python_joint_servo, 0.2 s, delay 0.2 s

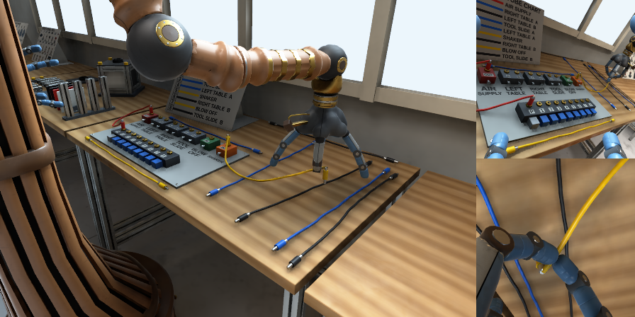R joints -85 -33 91 85 33 -86 -38, 500 -575 77, 0 0 -100, 87 49 0, 0, tips 0 -10 165, 121 0 174, 0 9 166, -121 0 174. L joints 13 -56 33 98 126 -90 34, 123 296 245, 84 -55 1, -19 -26 95, 195, tips 0 110 179, 110 0 179, 0 -109 179, -109 0 179. Torso joints 622. Camera -220 -1006 505, 63 64 -44, 72 -70 0
right.servo_j([-1.479, -0.570, 1.590, 1.475, 0.570, -1.499, -0.669])
right.gripper.move(0.000)
right.move_thumb(0.000, -0.010, 0.165)
right.move_index(0.121, 0.000, 0.174)
right.move_middle(0.000, 0.009, 0.166)
right.move_ring(-0.121, 0.000, 0.174)
left.servo_j([0.227, -0.972, 0.576, 1.707, 2.197, -1.567, 0.585])
left.gripper.move(0.195)
left.move_thumb(0.000, 0.110, 0.179)
left.move_index(0.110, 0.000, 0.179)
left.move_middle(0.000, -0.109, 0.179)
left.move_ring(-0.109, 0.000, 0.179)
torso.move(0.622)

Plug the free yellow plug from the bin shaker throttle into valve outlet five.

right.move_thumb(0.000, -0.002, 0.160)
right.move_middle(0.000, 0.000, 0.159)
right.move_ring(-0.122, 0.000, 0.174)
left.move_middle(0.000, -0.110, 0.179)
left.move_ring(-0.110, 0.000, 0.179)
